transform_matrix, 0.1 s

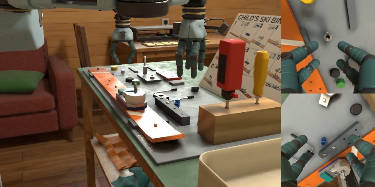R 495 -235 954, 0 0 -100, -67 -74 0, 69, tips 19 -43 131, 19 42 131, -19 42 131, -19 -42 131. L 444 240 892, 0 0 -100, 96 -27 0, 31, tips 19 24 131, 19 -24 131, -19 -24 131, -19 24 131. Base. Camera 89 -955 1140, 32 90 -30, 94 -34 0
right matrix: 0.738 -0.674 -0.002 0.495 -0.674 -0.738 0.001 -0.235 -0.002 0.001 -1.000 0.954; gripper: 0.069; thumb: 0.019 -0.043 0.131; index: 0.019 0.042 0.131; middle: -0.019 0.042 0.131; ring: -0.019 -0.042 0.131
left matrix: 0.269 0.963 -0.003 0.444 0.963 -0.269 0.000 0.240 0.000 -0.003 -1.000 0.892; gripper: 0.031; thumb: 0.019 0.024 0.131; index: 0.019 -0.024 0.131; middle: -0.019 -0.024 0.131; ring: -0.019 0.024 0.131
base: 0.000 0.000 0.000

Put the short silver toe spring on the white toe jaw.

right matrix: 0.738 -0.674 -0.002 0.494 -0.674 -0.738 0.000 -0.236 -0.001 0.001 -1.000 0.954; middle: -0.019 0.043 0.131; ring: -0.019 -0.043 0.131
left matrix: 0.260 0.965 -0.002 0.444 0.965 -0.260 0.003 0.243 0.002 -0.003 -1.000 0.892; index: 0.019 -0.023 0.131; ring: -0.019 0.024 0.130
